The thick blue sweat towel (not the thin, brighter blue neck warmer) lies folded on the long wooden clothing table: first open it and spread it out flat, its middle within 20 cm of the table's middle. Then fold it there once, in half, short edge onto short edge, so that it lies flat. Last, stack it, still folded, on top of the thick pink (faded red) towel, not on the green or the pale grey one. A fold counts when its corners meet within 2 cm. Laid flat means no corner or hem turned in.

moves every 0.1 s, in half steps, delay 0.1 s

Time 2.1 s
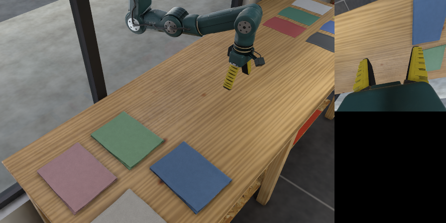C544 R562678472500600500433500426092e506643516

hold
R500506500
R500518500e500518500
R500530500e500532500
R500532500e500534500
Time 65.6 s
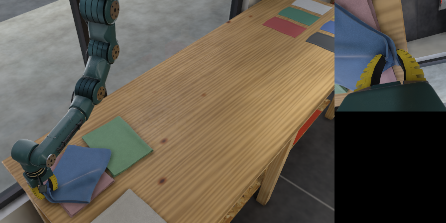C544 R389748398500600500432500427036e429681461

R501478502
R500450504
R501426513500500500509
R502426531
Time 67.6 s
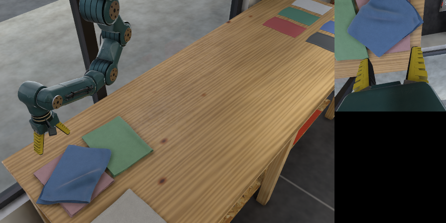C544 R397715426500600500442500418086e437679485

R533534462500464500500
R533534462499464498495
R533534462499464498500
R533534462498466501494
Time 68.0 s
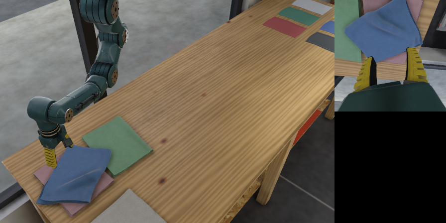C544 R404723418500600501467501406074e438680482

R533534462498466501500
R533534462499464498495
R532534460499464498500
R533534462500464500494
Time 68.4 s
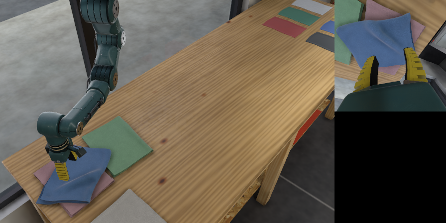C544 R411730409500600501494501400065e438681478

R534534463498464501500
R533534462497466499494
R531534463499466498500
R531534463499464498495
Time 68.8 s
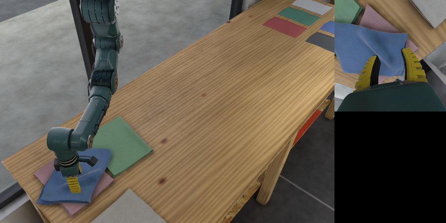C544 R419738401500600501521501402055e440681472

R531534465500466500500
R527536470498472501500
R515538482497484499500
R504538495499494498487
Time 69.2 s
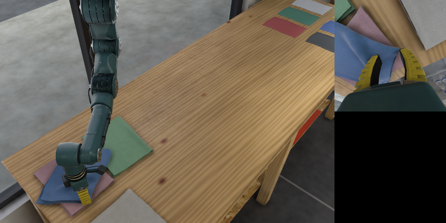C544 R425746393500600501545501411050e441681465

R498522504
R494506510498502501481
R494502513
R494504513500500500490
